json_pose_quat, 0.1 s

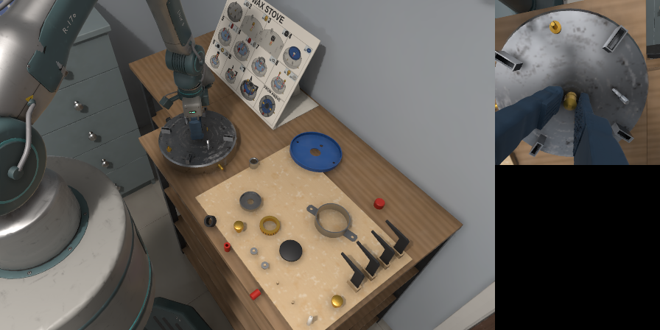R 505 218 65, 0 0 -100, 58 81 0, 21. Camera 70 -460 893, 43 45 -78, 72 -69 -1
{"arm": {"position": [0.505, 0.218, 0.065], "rotation": [0.001, 0.304, 0.953, 0.001], "gripper": 0.021}}

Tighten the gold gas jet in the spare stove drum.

{"arm": {"position": [0.504, 0.219, 0.066], "rotation": [0.001, 0.203, 0.979, 0.000]}}
